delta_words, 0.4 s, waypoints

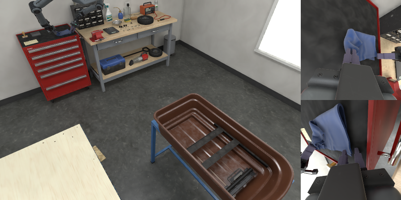R -1048 1066 2527, -50 78 -38, 60 63 50, 23. L -1213 1028 2403, -2 67 75, 80 -44 42, 4. Base. Camera 2049, 0 68 74, 100 0 0

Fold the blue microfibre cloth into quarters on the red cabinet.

R left 5 near 3 tipaway 0 L right 0 tipaway 0 close 4 B500500500
